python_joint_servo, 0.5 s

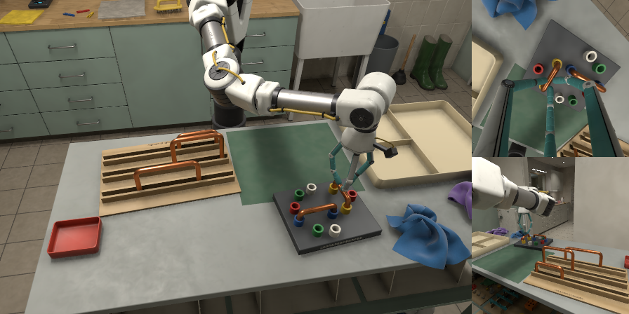R joints 66 53 -44 60 -116 103 -45, 614 -481 94, -1 0 -100, -73 -68 1, 13, tips 0 -14 199, 11 6 200, -11 6 199. Torso joints 374. Base. Camera 647 -1203 814, -33 65 -69, 89 46 1
arm.servo_j([1.148, 0.929, -0.770, 1.043, -2.031, 1.795, -0.792])
arm.gripper.move(0.013)
arm.move_thumb(0.000, -0.014, 0.199)
arm.move_index(0.011, 0.006, 0.200)
arm.move_middle(-0.011, 0.006, 0.199)
torso.move(0.374)
base.move(0.000, 0.000, 0.000)

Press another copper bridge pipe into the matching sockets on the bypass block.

arm.servo_j([1.125, 0.929, -0.773, 1.043, -2.029, 1.770, -0.790])
arm.gripper.move(0.000)
arm.move_thumb(0.000, -0.006, 0.199)
arm.move_index(0.003, 0.002, 0.200)
arm.move_middle(-0.003, 0.002, 0.200)
